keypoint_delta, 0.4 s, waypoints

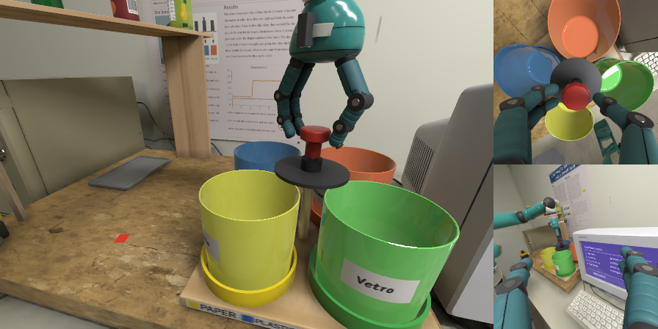R 416 -22 -59, -45 7 89, 89 13 44, 126, tips 0 -75 146, 12 74 147, -12 74 147. L 94 75 298, 1 100 1, 60 0 -80, 51, tips 0 35 145, 12 -33 146, -12 -34 147. Base. Head 30 23. Camera 281, 0 39 92, 100 0 0

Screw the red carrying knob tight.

R500500500 L500501500534498553468500445t500501500i500499500m500499500 B500500500 E500500
